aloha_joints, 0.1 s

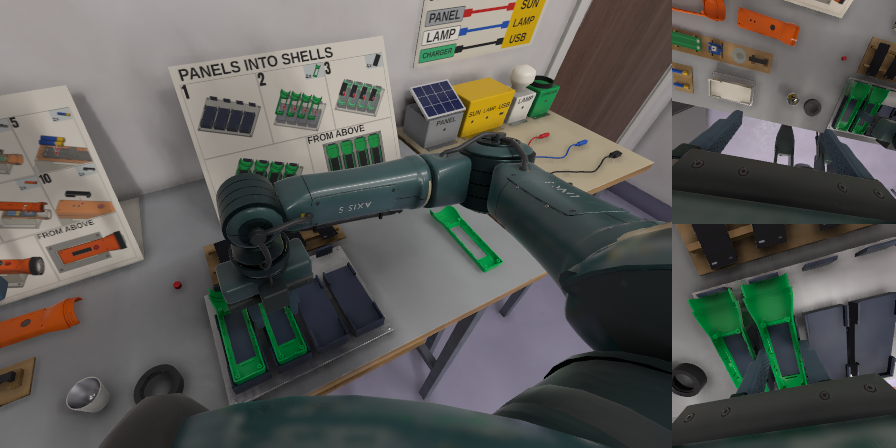R joints 69 29 -82 115 -108 95 -95, 362 -64 35, 0 0 -100, -1 -100 0, 41. L joints 118 56 -96 119 -68 97 -116, 367 216 244, 0 0 -100, 0 -100 0, 110. Torso joints 366. Base. Head -26 46. Camera 102 -36 475, 63 -31 -72, -44 -90 0
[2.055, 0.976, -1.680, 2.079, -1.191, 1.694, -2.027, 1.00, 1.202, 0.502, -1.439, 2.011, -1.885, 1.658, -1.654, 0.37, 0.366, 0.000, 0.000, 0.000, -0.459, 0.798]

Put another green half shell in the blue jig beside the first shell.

[2.055, 0.975, -1.680, 2.079, -1.191, 1.694, -2.028, 1.00, 1.202, 0.502, -1.439, 2.012, -1.885, 1.658, -1.654, 0.50, 0.366, 0.000, 0.000, 0.000, -0.460, 0.798]
